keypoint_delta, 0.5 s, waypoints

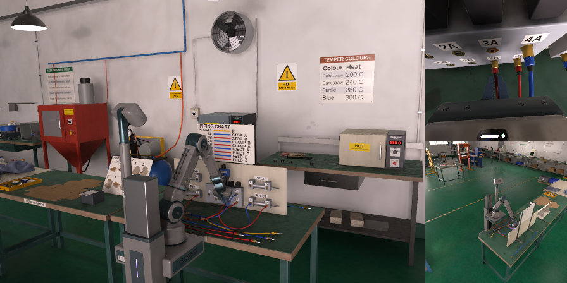R 64 749 2185, 25 87 43, 87 0 -50, 7. Base. Camera 1625, 0 16 99, 100 3 0

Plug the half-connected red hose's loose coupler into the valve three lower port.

R498499495505501497493501504 B500500500
